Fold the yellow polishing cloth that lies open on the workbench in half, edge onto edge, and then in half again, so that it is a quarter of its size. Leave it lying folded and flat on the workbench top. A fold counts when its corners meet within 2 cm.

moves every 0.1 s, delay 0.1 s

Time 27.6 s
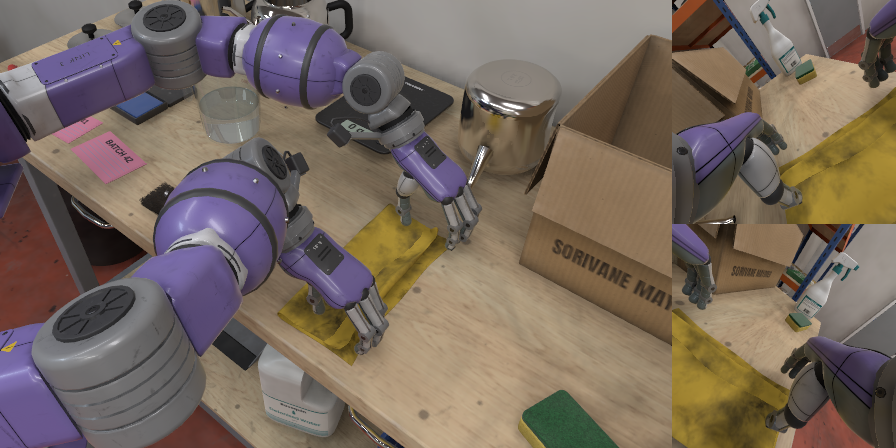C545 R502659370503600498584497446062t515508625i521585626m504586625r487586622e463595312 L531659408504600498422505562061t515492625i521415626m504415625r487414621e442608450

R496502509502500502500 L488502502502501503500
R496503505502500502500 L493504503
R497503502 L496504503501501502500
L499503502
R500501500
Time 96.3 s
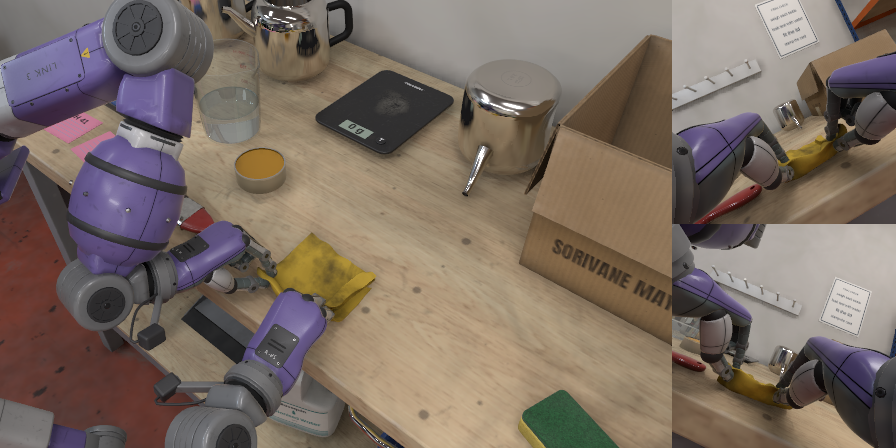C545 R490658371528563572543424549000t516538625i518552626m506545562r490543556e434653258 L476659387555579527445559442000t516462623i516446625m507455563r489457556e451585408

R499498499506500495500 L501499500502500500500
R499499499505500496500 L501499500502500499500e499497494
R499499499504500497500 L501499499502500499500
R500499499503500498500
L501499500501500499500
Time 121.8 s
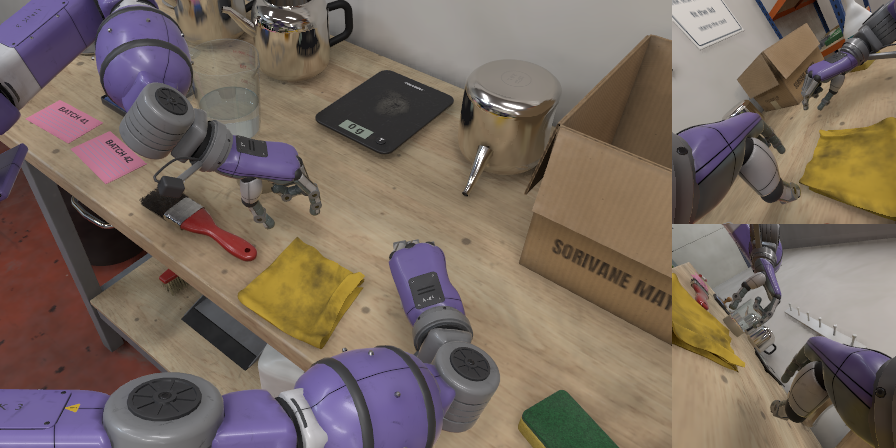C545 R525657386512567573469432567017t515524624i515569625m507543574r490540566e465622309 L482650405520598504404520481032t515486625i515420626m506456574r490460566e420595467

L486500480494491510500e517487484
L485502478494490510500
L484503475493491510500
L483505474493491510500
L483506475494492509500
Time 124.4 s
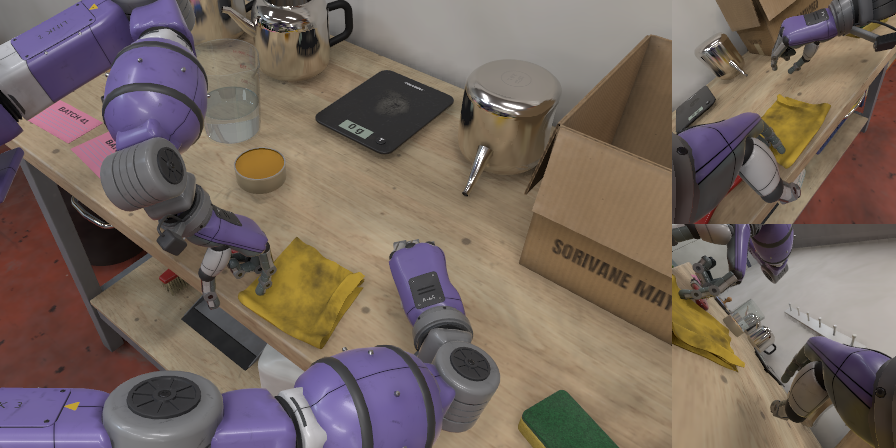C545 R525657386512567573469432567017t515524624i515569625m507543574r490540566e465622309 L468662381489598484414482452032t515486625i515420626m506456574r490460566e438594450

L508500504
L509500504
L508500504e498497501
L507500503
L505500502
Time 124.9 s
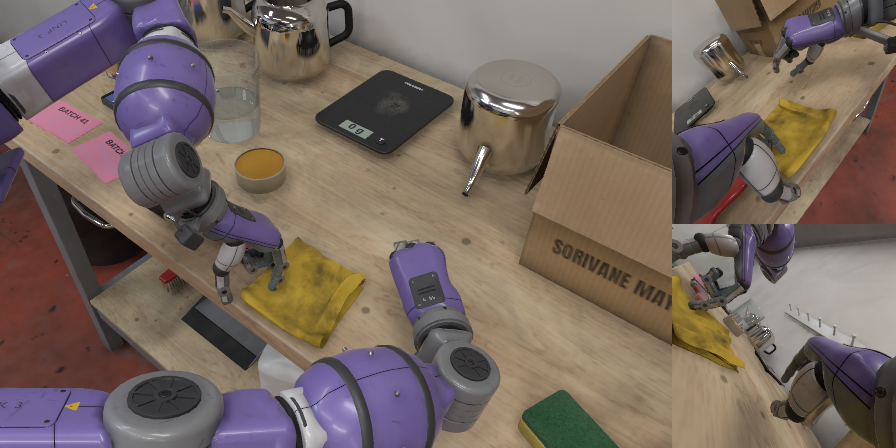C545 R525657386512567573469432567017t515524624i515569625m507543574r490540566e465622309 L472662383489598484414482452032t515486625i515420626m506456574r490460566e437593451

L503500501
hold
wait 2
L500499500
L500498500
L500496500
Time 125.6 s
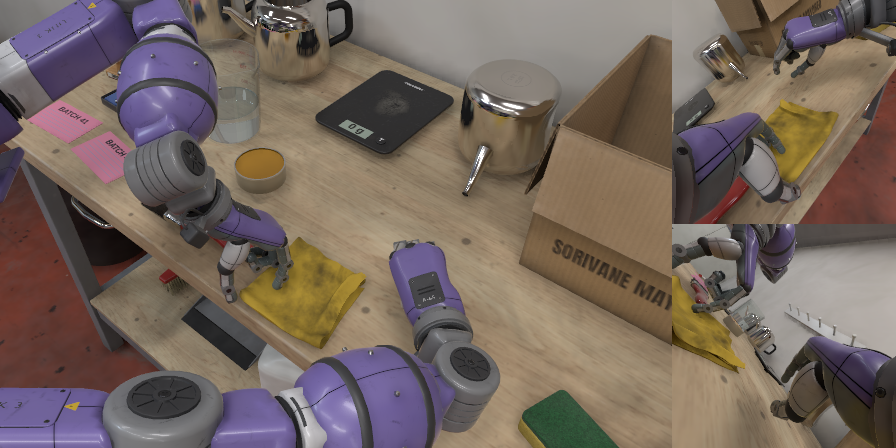C545 R525657386512567573469432567017t515524624i515569625m507543574r490540566e465622309 L472661384489598484414482452032t515486625i515420626m506456574r490460566e437593451

L499494500
L499490500
L498487500
L497483501
L495480502
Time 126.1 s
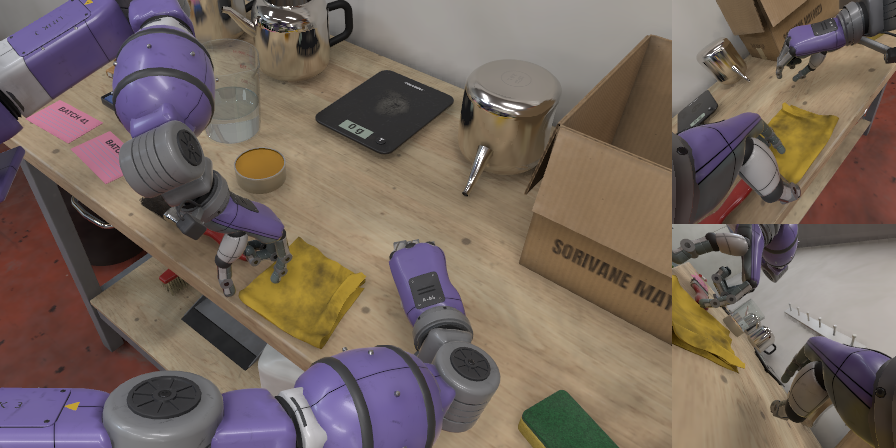C545 R525657386512567573469432567017t515524624i515569625m507543574r490540566e465622309 L472657384489598484414483452032t515486625i515420626m506456574r490460566e436591452

L493476503
L491473505
L490470505e486484505
L489468505
L489469505
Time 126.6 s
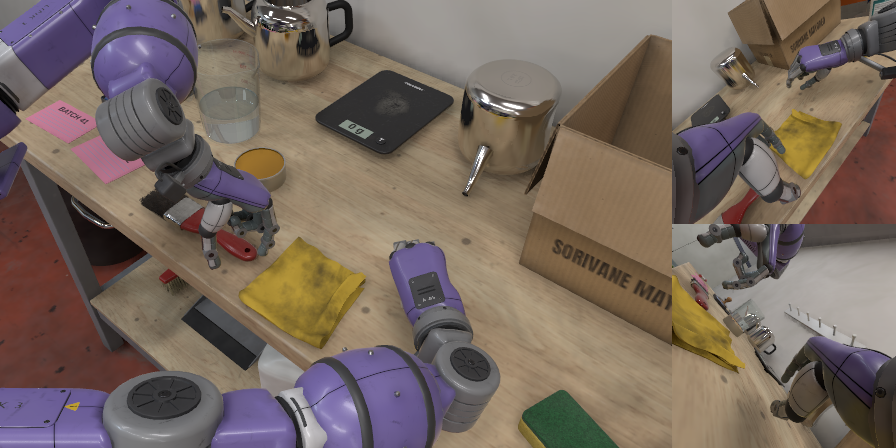C545 R525657386512567573469432567017t515524624i515569625m507543574r490540566e465622309 L468643386490598483414483452032t515486625i515420626m506456574r490460566e430584455

L491473505
L494481504e497499503
L496488502
L498495501
hold
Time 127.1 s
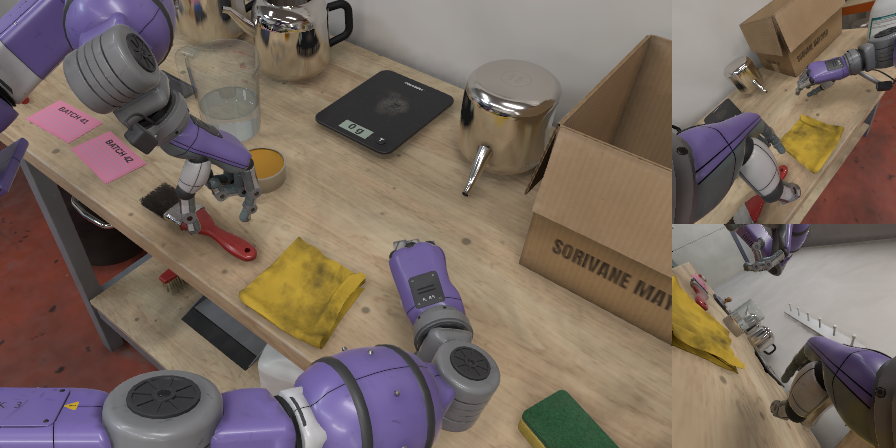C545 R525657386512567573469432567017t515524624i515569625m507543574r490540566e465622310 L464633388489598484414483452032t515486625i515420626m506456574r490460566e427582457

hold
hold
R499498500t500497500i500503500 L501501499
R498497500500500501500t500491500i500509500 L502502499
R497494499499501503500t500486500i500514500 L504503497499501500500
R495492500498502505500t500488500 L506505496
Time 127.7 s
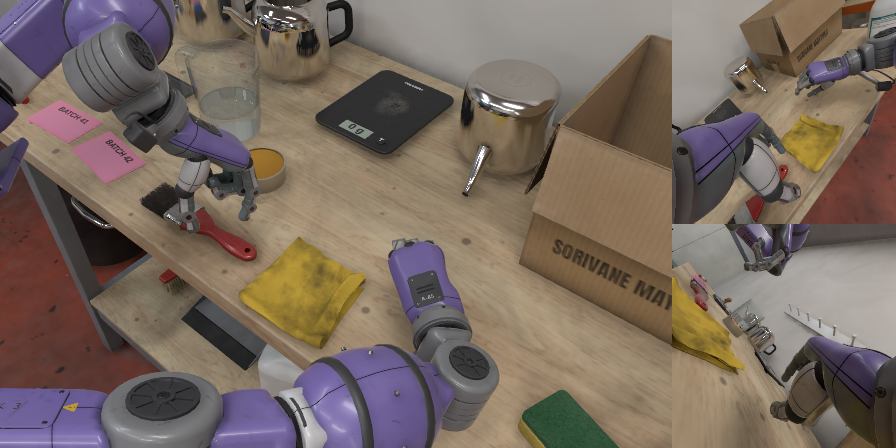C545 R524656386512567573470432567026t515519624i515575625m507544574r490540566e465620307 L464633387489598484414482452032t515486625i515420626m506456574r490460566e428583456

R493491500498503506500 L508507495498501499500
R492492500498503507500 L510509494497501499500
R493495500497503509500 L513510493497501499500
R493497501496504510500 L515511493497501499500
R494500501495505512500 L515512492497501499500
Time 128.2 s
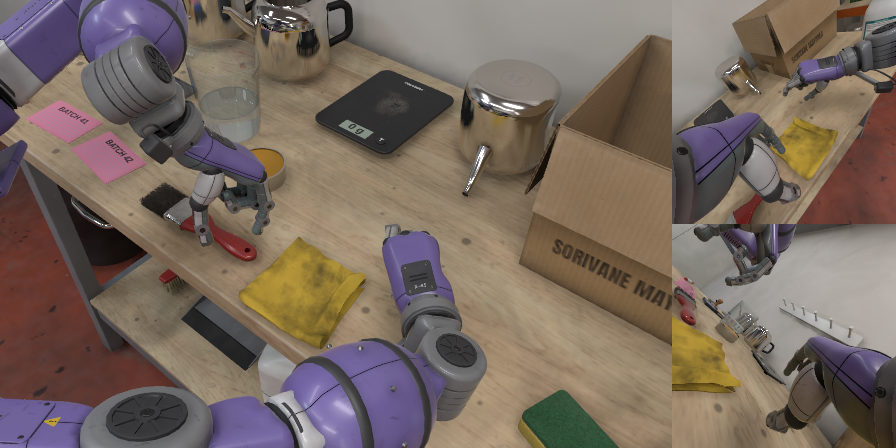C545 R521653386507571570482432571040t515509624i515584625m507544574r490540566e465613300 L469637384490597480413481455032t515486625i515420626m506456574r490460566e431586455

R494500502495506514500 L514513491496501499500
R495501502494506516500 L514512491496501499500
R495500502494507516500 L514512492497501499500
R495501503494507516500 L513512492497501499500
R495502502494506516500 L512513491497500499500
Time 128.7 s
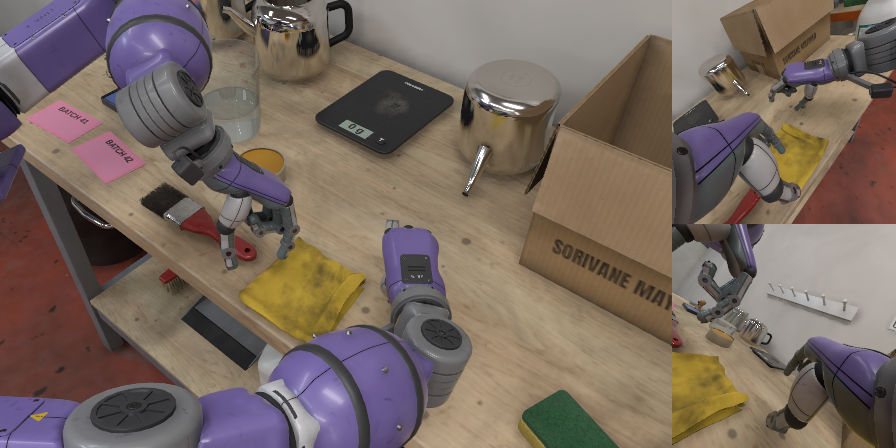C545 R517653387496578563505437578040t515509624i515584625m507544574r490540566e465608299 L476643380490596475412480457032t515486625i515420626m506456574r490460566e434590453

R495502503495505514500 L511513491497500499500
R495502502495505513500 L512513491497501499500
R495502502496505511500 L511512492497501499500
R495502502496504509500 L510512492497501499500
R496504502497504509500 L509512493
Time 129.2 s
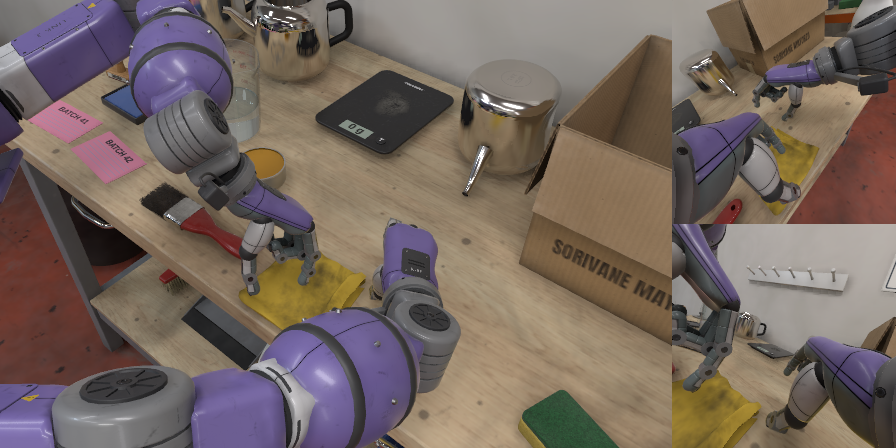C545 R514654388481580557529449581040t515509624i515584625m507544574r490540566e464603300 L483650375491595469411479460032t515486625i515420626m506456574r490460566e439596451

R497504502497503509500 L510511493498501499500
R497506501497503508500 L509510494
R497506502497503507500 L507509495498500499500
R497506501498503506500 L505507496
R497505501498502505500 L504505497499500500500
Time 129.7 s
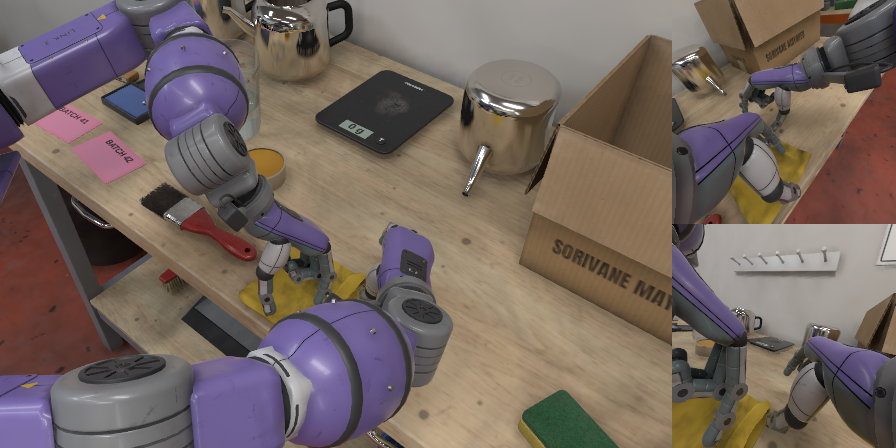C545 R512657389473580554540459582040t515509624i515584625m507544574r490540566e464601302 L487655372492594467410478461032t515486625i515420626m506456574r490460566e441599448

R498504501 L503503497
R499503501499500501500 L502502498
hold
R500500500
hold
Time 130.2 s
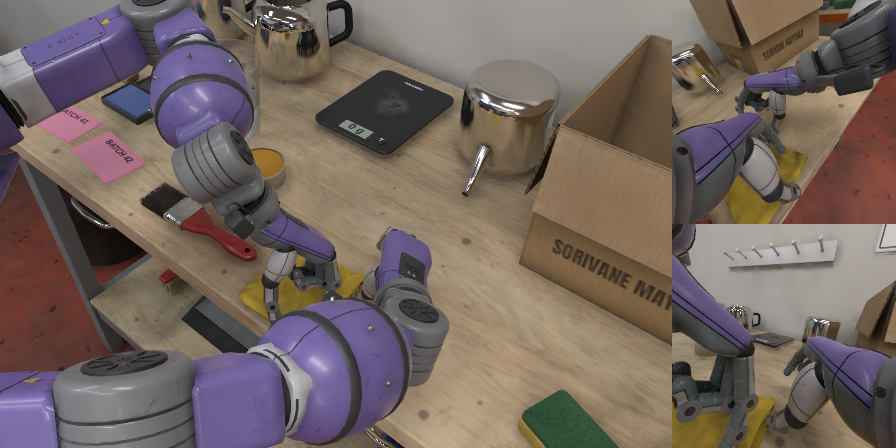C545 R511658389471580553543462582040t515509624i515584625m507544574r490540566e464601303 L488656371492594466410478461032t515486625i515420626m506456574r490460566e442600448

hold
L500501500
R499501500 L500502500
R499502500 L500504500
R499502501 L500505500
R499503501 L499506500
R499503501 L499506500
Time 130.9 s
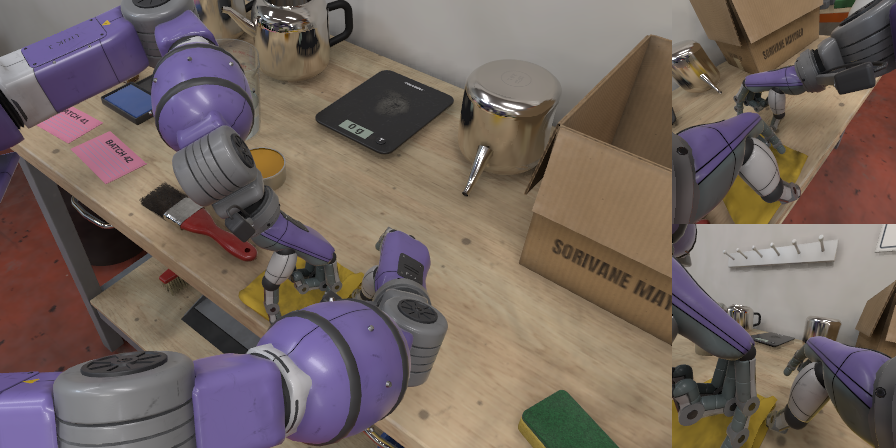C545 R511659389471580553543462582040t515509624i515584625m507544574r490540566e464602303 L488658371492594466410478461032t515486625i515420626m506456574r490460566e442601448

R500503500 L500506500
R500503500 L500507500
R499503500 L499507500
R499503500 L499506500
L499504500
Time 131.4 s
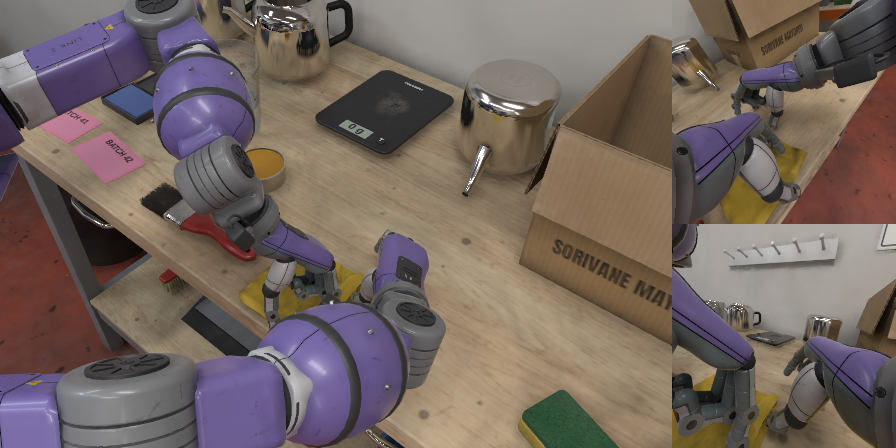C545 R511660389471580553543462582039t515509624i515584625m507544574r490540566e464603302 L488661371492594466410478461032t515486625i515420626m506456574r490460566e442603448

R499503501
L499502500
hold
L500502500
Li499501499
hold
L499502499
Rt499498500 L498502499
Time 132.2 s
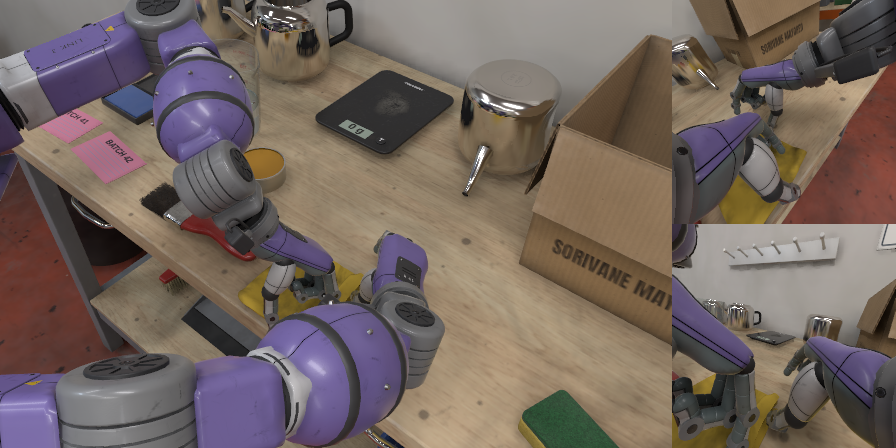C545 R510661389471580553543462582038t515510624i515584625m507544574r490540566e464602303 L488662370492594466410479461032t515486625i515421625m506456574r490460566e442603448

L497502499
Rt499497501 L496502499
L496502498i500500501
L496502498
L497502498
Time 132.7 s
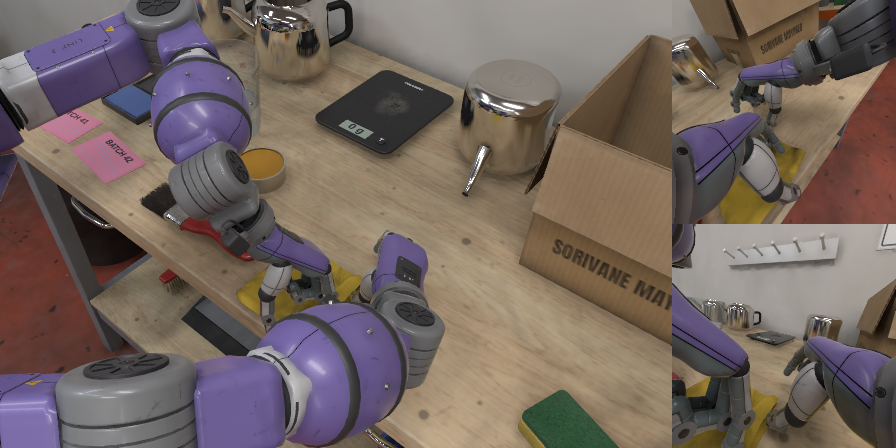C545 R510660389471580553543462582038t515510625i515584625m507544574r490540566e464602303 L487662370492594466410479461032t515486625i515421625m506456574r490460566e442603448

hold
Li500501500
Rt499496499
hold
Li500501500
R500502500
R500501500
R500499500
R499497499
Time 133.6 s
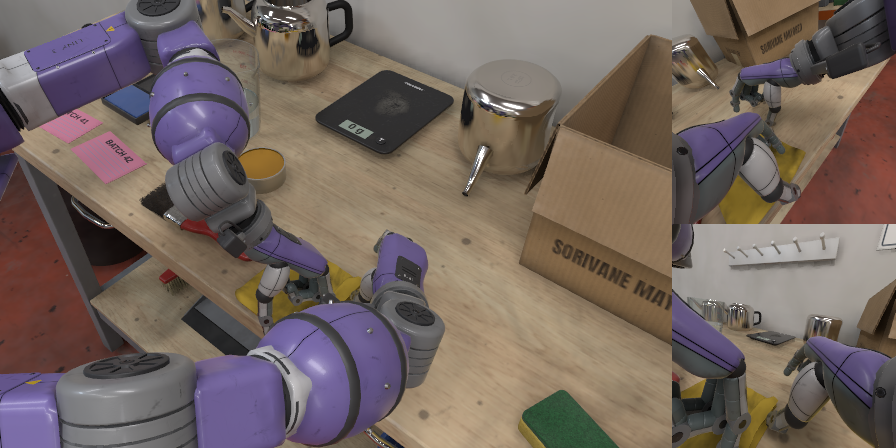C545 R510660390470580553543462582039t515509624i515584625m507544574r490540566e464602303 L486662370493594466410479461032t515486625i515421625m506456574r490460566e443603447

R498497499
R497498499t500501500
R496500500t500502500
R497502500t501502500
R498504500
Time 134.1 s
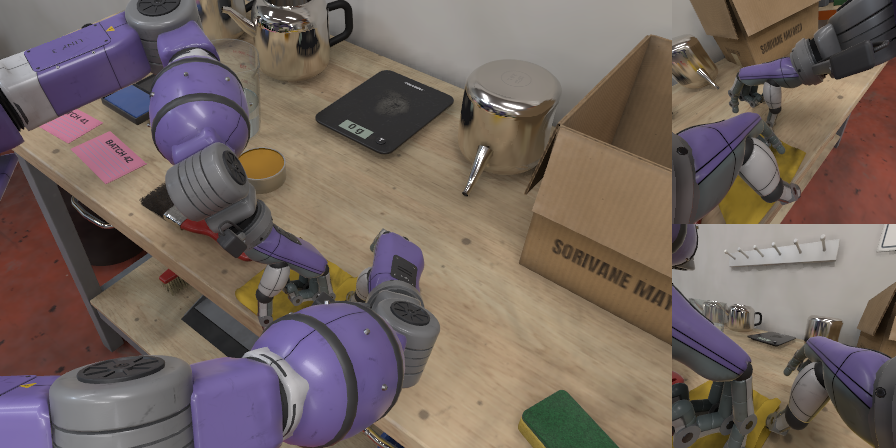C545 R509660389471580553543462582040t515508624i515584625m507544574r490540566e464601301 L486662370493594466410479461032t515486625i515421625m506456574r490460566e443603447

R499504500
R499503501
R499503501
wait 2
Rt499500500
R500502502t499499501 L500502500i501500500
R502502503 L501502501
R503503504 L502502502
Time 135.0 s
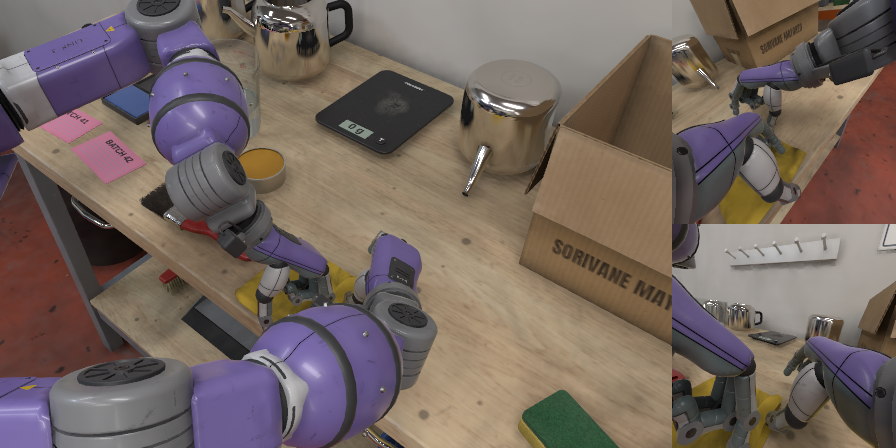C545 R509660389471580553543462582039t516509625i515584625m507544574r490540566e464602302 L486662370492594466410479461032t515486625i515421625m506456574r490460566e443603448

R504503504t497500500 L504501503
R504503505 L504501505
R505503505 L505501505i499498501
R505503505 L505501505
R505503505t495501499 L506501505i499497500
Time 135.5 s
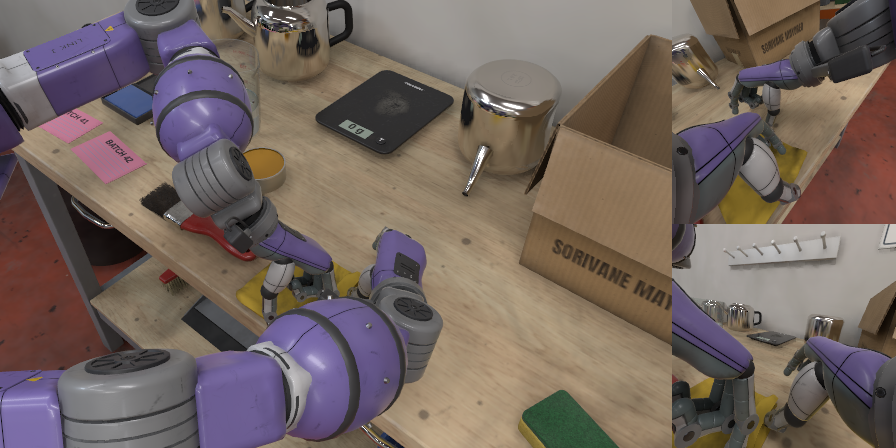C545 R510661391470580553543462582040t517509625i515584625m507544574r490540566e464603305 L488662371492594466410478461031t515486625i516423626m506456574r490460566e442603449

R506503505 L506501505
R505503505t494501499 L505501504i499496500
R504502504 L504501503i499496500
R503502503 L502501503
R503503502t496499500
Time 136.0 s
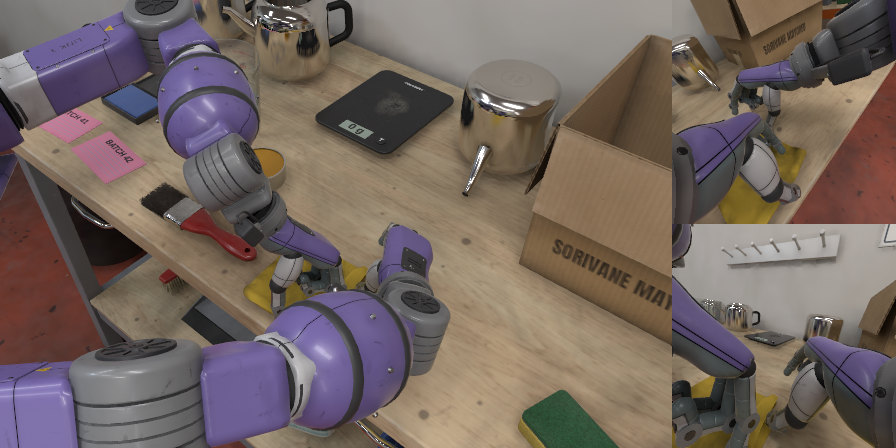C545 R513661393470580553543462582038t515510624i515584625m507544574r490540566e465605308 L490662373492594466410478461032t515486625i515421625m506456574r490460566e441604450

hold
hold
R501503500
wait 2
Rt496498500
L500502499
L499502498
L498502496
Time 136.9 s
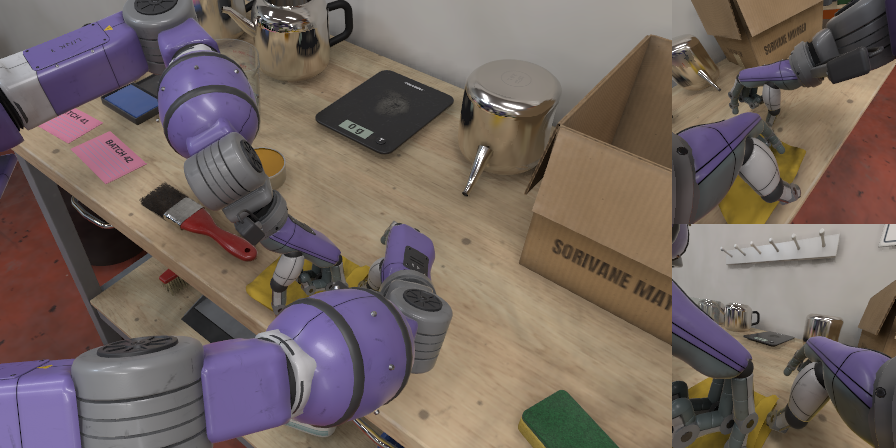C545 R513661394470580553543462582039t515510624i515584625m507544574r490540566e465605308 L490662374492594466410479461033t515486625i515420625m506456574r490460566e441604450

L498502496
Rt496498500 L497502496
L497502497i500501500
L498502497
Li501503500
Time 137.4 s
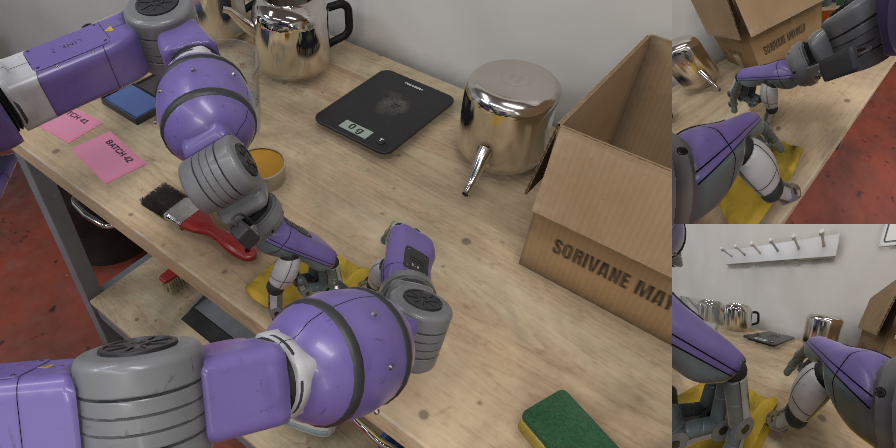C545 R513661394470580553543462582039t515510624i515584625m507544574r490540566e465605308 L489662372493594466410479461034t515486625i514418625m506456574r490460566e442604449

Rt496497500 Li501503500
Li501504500
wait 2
Rt497497500 Li500502500
hold
R501502500 L500501499
R501501500 L500500500
R501500500t497496499 L500498500
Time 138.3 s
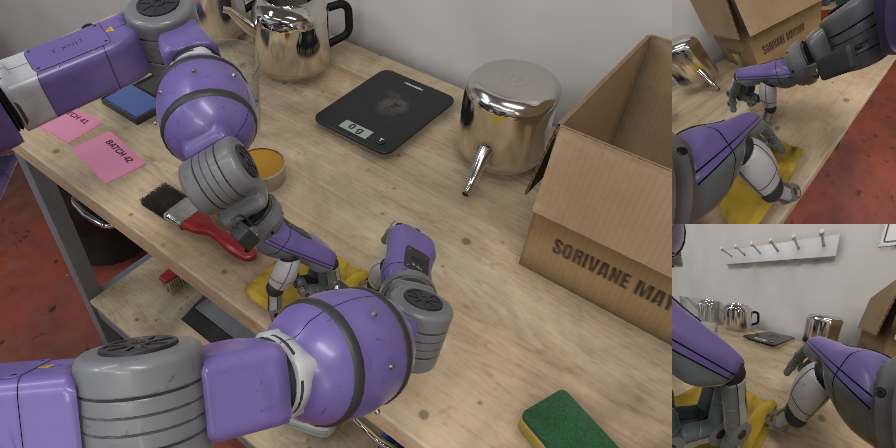C545 R513660394470580553543462582039t516509625i515584625m507544574r490540566e465605308 L489662372492594466410479461032t515486625i515421625m506456574r490460566e442604449

R501497499 L500496500
R501495498 L500493500
R502493497t500500501 L500489501500501499500i500499500
R504491496501500498500t502503501 L499485502501501498500e496484501
R506490495501500496500 L499483503502502497500
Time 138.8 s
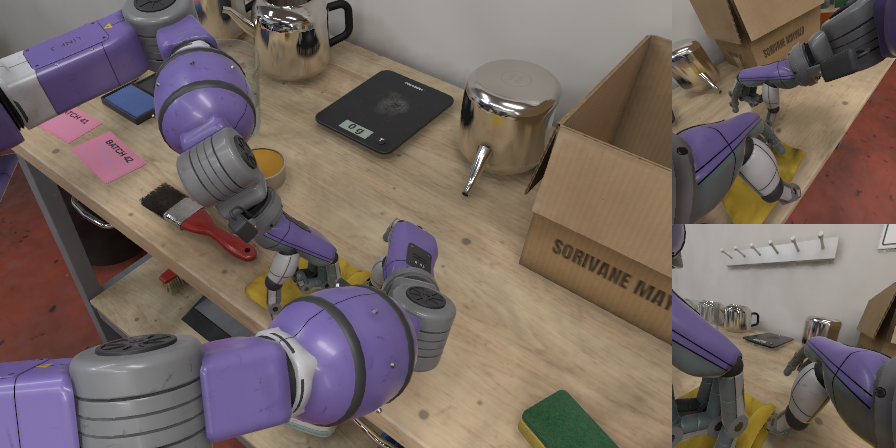C545 R514658393471580553542461582042t514507625i515584625m507544574r490540566e465603308 L489657373493594467410479462032t515486625i515421625m506456574r490460566e441601449

R506490494501499496500 L498483505503502497500
R507490494502499495500 L498485509504503496500
R506493495502499495500 L499487515505504495500
R506493494502499495500 L501488520506504494500
R506493494501499495500 L502489526507505493500
